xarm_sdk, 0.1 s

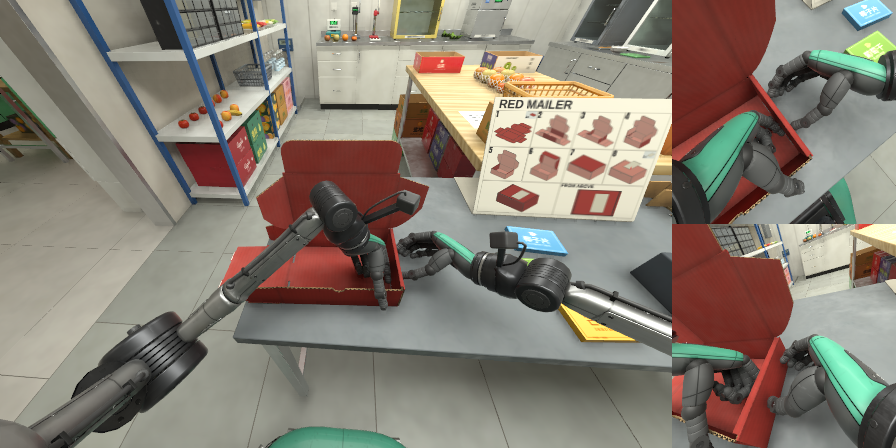R 479 -112 45, 1 82 -57, 100 -2 -1, 55, tips 14 10 124, 21 79 125, 4 81 125, -12 82 122, -28 82 109. L 414 -70 37, -53 -33 -79, -85 23 47, 53, tips 15 1 125, 17 -90 126, 6 -44 74, -10 -40 66, -21 -39 59. Base. Head 4 32. Camera 181 6 440, 71 6 -70, 7 -100 -1
right.set_servo_cartesian([478.7, -112.1, 44.9, -179.2, -55.2, 88.3])
right.set_gripper_position(488)
right.move_thumb(14.2, 9.9, 124.4)
right.move_index(20.5, 78.9, 125.1)
right.move_middle(3.6, 81.0, 125.2)
right.move_ring(-12.2, 82.3, 121.6)
right.move_little(-28.0, 82.2, 108.9)
left.set_servo_cartesian([414.0, -69.9, 36.6, 148.9, -23.4, -91.5])
left.set_gripper_position(469)
left.move_thumb(15.0, 1.4, 124.6)
left.move_index(16.5, -89.6, 125.8)
left.move_middle(6.3, -43.5, 74.5)
left.move_ring(-9.6, -39.9, 66.0)
left.move_little(-21.2, -38.7, 59.2)
base.move(0.0, 0.0, 0.0)
head.move(3.9, 32.4)

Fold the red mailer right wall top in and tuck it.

right.set_servo_cartesian([479.6, -113.7, 46.6, -179.5, -55.5, 88.9])
right.set_gripper_position(290)
right.move_thumb(15.2, 22.9, 124.4)
right.move_index(20.8, 69.9, 125.7)
right.move_middle(3.6, 69.7, 125.2)
right.move_ring(-12.2, 70.6, 121.6)
right.move_little(-28.0, 73.0, 108.8)
left.set_servo_cartesian([407.0, -74.6, 28.6, 146.9, -23.8, -92.1])
left.set_gripper_position(454)
left.move_thumb(14.8, 1.1, 124.6)
left.move_index(20.5, -86.1, 126.7)
left.move_middle(6.4, -43.5, 74.6)
left.move_ring(-9.7, -40.1, 65.3)
left.move_little(-20.8, -39.2, 58.7)
head.move(3.9, 32.5)
